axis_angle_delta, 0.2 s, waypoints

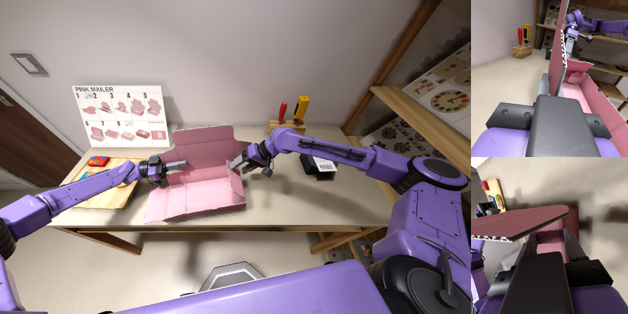R 483 -90 114, 13 66 -74, 2 -75 -66, 56. L 536 122 129, 4 -100 2, -100 -4 -1, 7. Base. Camera 125 -14 615, 63 -11 -77, -17 -99 0

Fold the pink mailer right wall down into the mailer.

right position: -0.1 0.6 -0.7; rotation: -0.96 0.28 0.00 1.2; gripper: 5.7
left position: 0.0 0.0 -0.1; rotation: -0.94 -0.28 0.19 0.4; gripper: 0.0
base: 0.0 0.0 0.0
